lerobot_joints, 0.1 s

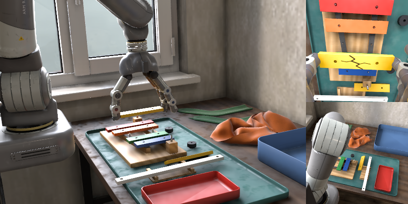R joints 103 22 114 137 -42 64 8, 381 4 884, 0 0 -100, 100 3 0, 131, tips 0 -79 176, 30 95 176, 0 75 179, -30 95 177. Torso joints 605. Camera 22 -1067 1197, 34 91 -25, 93 -36 -5
{"j1.pos": 103.3, "j2.pos": 22.0, "j3.pos": 113.6, "j4.pos": 136.5, "j5.pos": -42.3, "j6.pos": 64.4, "j7.pos": 7.6, "grip.pos": 86, "thumb_x.pos": 0.0, "thumb_y.pos": -79.5, "thumb_z.pos": 176.5, "index_x.pos": 30.3, "index_y.pos": 94.8, "index_z.pos": 176.2, "middle_x.pos": 0.0, "middle_y.pos": 74.9, "middle_z.pos": 179.3, "ring_x.pos": -30.3, "ring_y.pos": 94.7, "ring_z.pos": 176.6, "t1.pos": 604.7}

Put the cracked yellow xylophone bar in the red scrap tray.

{"j1.pos": 104.2, "j2.pos": 30.6, "j3.pos": 111.7, "j4.pos": 136.3, "j5.pos": -52.9, "j6.pos": 70.4, "j7.pos": 7.5, "grip.pos": 76, "thumb_x.pos": 0.0, "thumb_y.pos": -51.7, "thumb_z.pos": 179.5, "index_x.pos": 30.3, "index_y.pos": 95.0, "index_z.pos": 176.1, "middle_x.pos": 0.0, "middle_y.pos": 31.6, "middle_z.pos": 179.3, "ring_x.pos": -30.3, "ring_y.pos": 94.6, "ring_z.pos": 176.6, "t1.pos": 604.0}
